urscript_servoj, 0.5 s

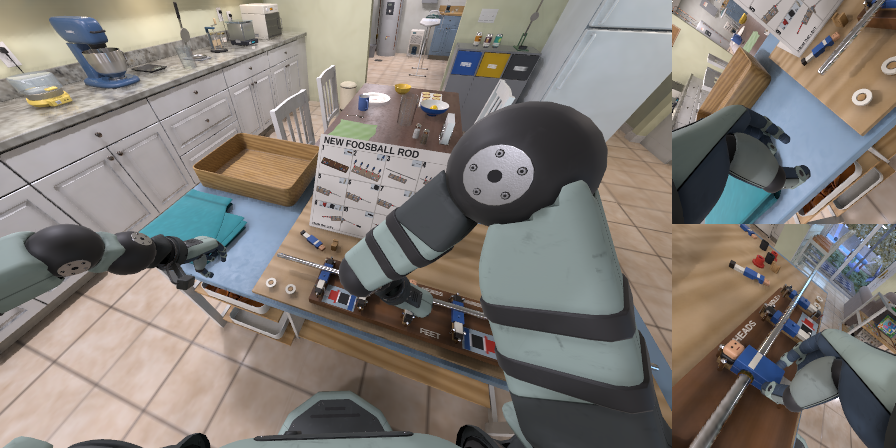R joints 140 -11 38 128 54 -33 135, 353 -184 894, 24 -10 -97, -40 -92 0, 9, tips 14 24 104, 14 54 105, 5 38 53, -8 36 47. L joints 155 70 28 128 48 4 -59, 438 288 936, -1 0 -100, -94 35 1, 21, tips 12 -16 104, 12 -63 105, 5 -37 63, -9 -34 55. Torso joints 680. Base. Camera 132 1 1413, 68 -2 -73, -2 -100 0
servoj([2.4415, -0.1901, 0.6640, 2.2272, 0.9506, -0.5802, 2.3604]) # right
rq_move(226) # right
set_thumb([0.014, 0.024, 0.104]) # right
set_index([0.014, 0.054, 0.105]) # right
set_middle([0.005, 0.038, 0.053]) # right
set_ring([-0.008, 0.036, 0.047]) # right
servoj([2.7122, 1.2297, 0.4809, 2.2372, 0.8390, 0.0612, -1.0259]) # left
rq_move(189) # left
set_thumb([0.012, -0.016, 0.104]) # left
set_index([0.012, -0.063, 0.105]) # left
set_middle([0.005, -0.037, 0.063]) # left
set_ring([-0.009, -0.034, 0.055]) # left
set_torso([0.680])
set_base([0.000, 0.000, 0.0000])

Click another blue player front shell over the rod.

servoj([2.4607, -0.1836, 0.6715, 2.2312, 0.9513, -0.5961, 2.3509]) # right
rq_move(255) # right
set_thumb([0.018, 0.053, 0.091]) # right
set_index([0.018, 0.026, 0.091]) # right
set_middle([0.005, 0.037, 0.054]) # right
servoj([2.7167, 1.2339, 0.4800, 2.2386, 0.8423, 0.0603, -1.0273]) # left
rq_move(187) # left
set_ring([-0.009, -0.034, 0.054]) # left
